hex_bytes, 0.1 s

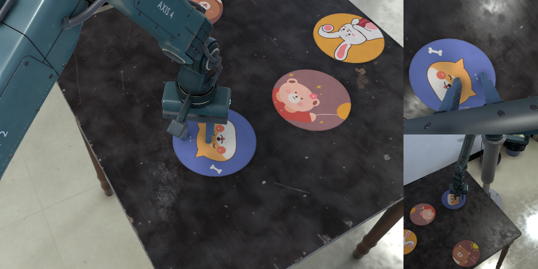R 0 698 473, 0 100 0, -99 0 12, 36. Camera 1458, 1 83 56, 100 -1 0

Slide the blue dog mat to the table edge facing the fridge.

80181E801800800800AB8
